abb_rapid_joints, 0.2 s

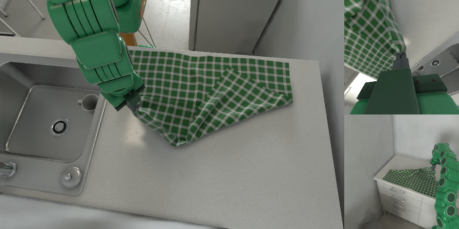R joints 45 13 16 12 -23 29 -28, 321 -646 1041, 1 -1 -100, -61 -79 0, 3. Camera 491 -854 1564, -9 34 -93, 99 13 -5
MoveAbsJ [44.5,13.3,15.7,12.0,-23.3,29.1,-27.6], vmax, fine, tool0;
g_MoveTo 2.6;

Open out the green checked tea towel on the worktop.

MoveAbsJ [45.2,14.5,16.1,10.2,-22.9,29.9,-40.6], vmax, fine, tool0;
g_MoveTo 3.0;
